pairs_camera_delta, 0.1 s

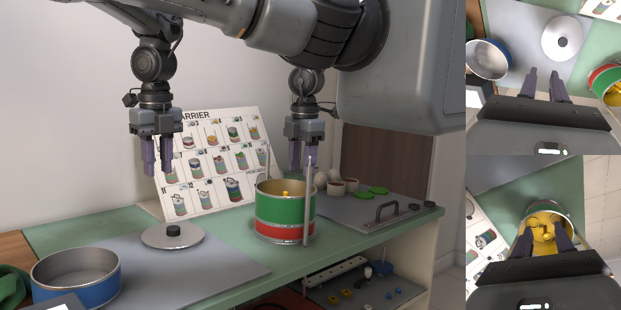R 166 31 995, -2 97 23, 51 21 -84, 43. L -153 26 840, -1 97 23, 80 -13 58, 28. Base. Camera 414, 1 -97 -23

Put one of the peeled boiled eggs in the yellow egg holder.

R: position x=+42 y=-8 z=+23 rotation rx=+0.0 ry=-2.1 rz=-0.8 grip=+3 | L: position x=+0 y=+0 z=+0 | base forward=+0 left=+0 turn_left=+0.0
